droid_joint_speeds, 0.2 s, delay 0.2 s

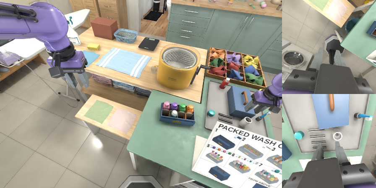R joints 134 59 4 73 -32 -67 19, 477 -591 155, 1 0 -100, -27 -96 0, 36. L joints 170 16 13 110 3 -76 40, 448 225 391, 0 -1 -100, 0 -100 1, 35. Torso joints 830. Base. Head 0 52. Camera 125 -1 739, 62 0 -79, 0 -100 0

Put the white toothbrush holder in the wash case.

[-0.23, 0.03, 0.10, -0.13, 0.04, 0.08, -0.15, 0.62, 0.01, 0.00, 0.00, 0.01, 0.00, 0.00, 0.00, 0.63, 0.000, 0.000, 0.000, 0.00, 0.00, 0.00]
